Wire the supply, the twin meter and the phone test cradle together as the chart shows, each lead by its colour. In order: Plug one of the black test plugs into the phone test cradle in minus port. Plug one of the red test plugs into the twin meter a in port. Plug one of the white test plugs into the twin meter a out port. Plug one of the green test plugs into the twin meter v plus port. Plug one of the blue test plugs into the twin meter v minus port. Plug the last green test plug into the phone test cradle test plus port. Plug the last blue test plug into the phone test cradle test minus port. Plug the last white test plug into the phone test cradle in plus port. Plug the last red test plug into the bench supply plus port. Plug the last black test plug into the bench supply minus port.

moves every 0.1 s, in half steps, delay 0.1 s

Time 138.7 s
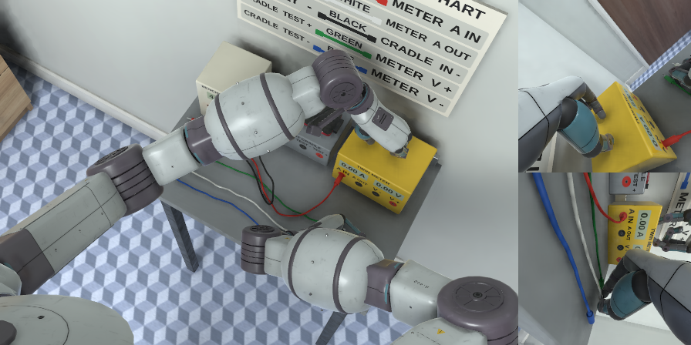C565 R557815342576553462548494587000t521545654i524572656m509554584e584724290 L568785396514596523412501548019t521468652i522412654m509446591e438762364

R501486506498492500500
R499476508500488500500
R499476508500486500500
R499482508498484500500e508472499
R499488510498484500500
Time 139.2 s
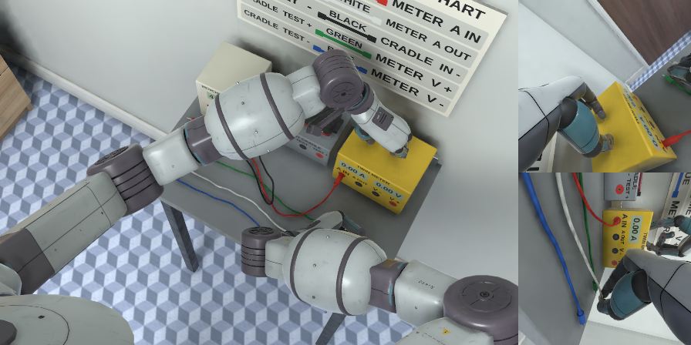C565 R556810344579553469540495592000t521545654i524572656m509555584e586718289 L568785396514596523412501548019t521468652i522412654m509446591e438762364

R497496510500484500500
R497498512500482502500
R499498512500480502500
R497498512500480500500e506476499 L496526504
R497498514500480500500
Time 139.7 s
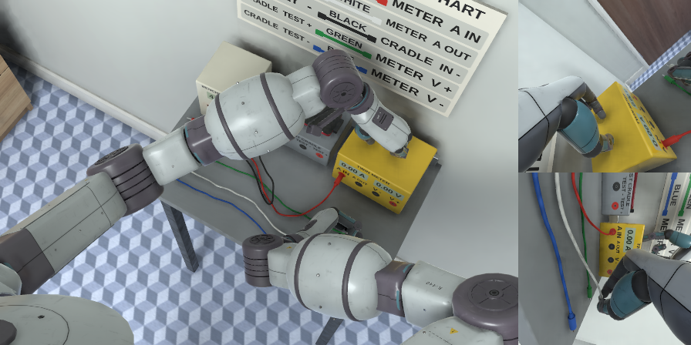C565 R555808347583553482524495597000t521545654i524572656m509555584e588713289 L568785396514596523412501548019t521468652i522412654m509446591e438762364

R496498517500478500500e512496481
R495500513498478502500e520512462
R497500512498476502500e522516456 L498526502
R497500514500474500500t501506498i501494498e522514454
R497500514502474500500t501507498e521514450
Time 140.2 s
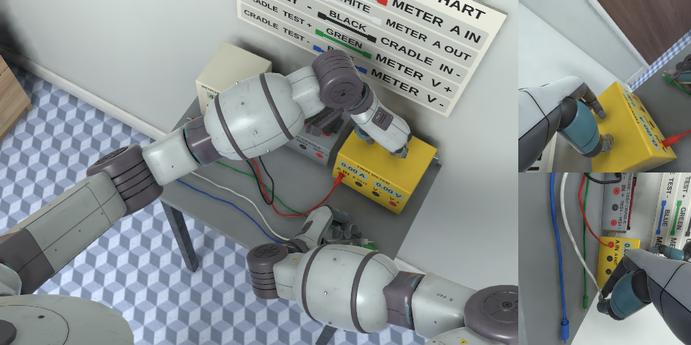C565 R554807351585553499504496600000t521545653i524572656m509555584e592714280 L568785396514596523412501548019t521468652i522412654m509446591e438762364

R495500515500474502500i501493498m500500499e523512447
R498500516500472502500t501508498i501492498m500500497e523512446 L498524504
R500500516500472500500e522512442
R500500516500472500500m500501497e520512440
R498502518500470502500m500501497e519506444
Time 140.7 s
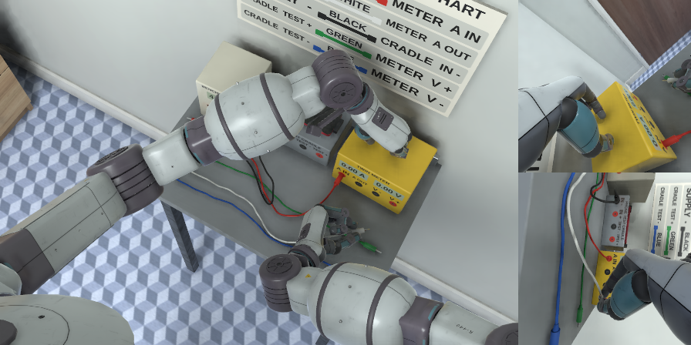C565 R552806356583553520479496598000t521546653i524572656m509555582e597717267 L568785396514596523412501548019t521468652i522412654m509446591e438762364

R500504518502470502500
R504502520502472502500
R504504522500472502500e514492456
R504506522500472502500e513502450
R506506518500474502500
